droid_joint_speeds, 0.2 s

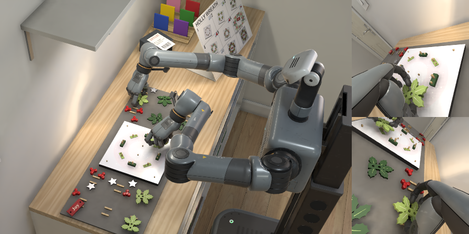R joints 51 45 -35 73 82 -77 -47, 668 -238 14, -1 -13 -99, 33 93 -13, 23, tips 16 19 108, 26 73 109, 6 44 64, -13 42 57. L joints 85 32 -87 111 64 -108 147, 508 -2 50, 0 0 -100, -62 -78 0, 23, tips 16 -19 108, 26 -73 109, 6 -45 63, -14 -42 56. Torso joints 553. Base. Camera 241 1154 1486, 12 -67 -73, -96 -26 7

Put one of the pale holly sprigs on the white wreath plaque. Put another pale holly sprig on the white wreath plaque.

[-0.01, -0.01, 0.00, -0.01, 0.00, 0.01, -0.01, 0.92, 0.000, 0.000, 0.000, 0.000, 0.000, 0.000, 0.000, 0.000, 0.000, 0.000, 0.000, 0.000, 0.14, 0.01, -0.17, 0.00, 0.06, 0.20, 0.09, 0.92, 0.000, 0.000, 0.000, 0.000, 0.000, 0.000, 0.000, 0.000, 0.000, 0.000, 0.000, 0.000, 0.008, 0.000, 0.000, 0.00]
